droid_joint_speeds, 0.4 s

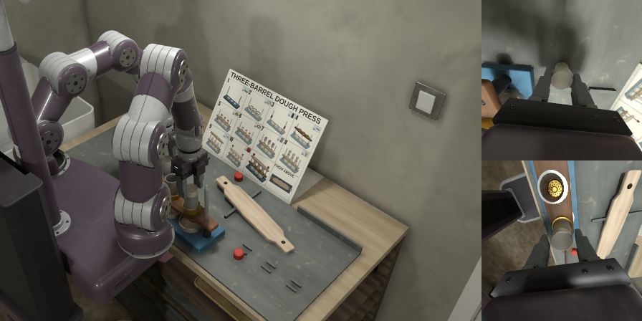R joints -22 7 37 115 0 22 117, 326 -81 184, 0 0 -100, 100 -8 0, 50. L joints -4 41 35 80 0 24 -96, 467 161 64, 0 0 -100, 99 -17 0, 40. Torso joints 775. Base. Camera -467 -836 1226, 61 45 -65, 62 -78 4

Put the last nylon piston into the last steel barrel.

[0.01, -0.11, -0.10, 0.03, 0.00, 0.18, -0.01, 0.47, 0.00, -0.15, -0.02, 0.09, 0.00, 0.08, 0.00, 0.61, 0.000, 0.000, 0.000, 0.000]
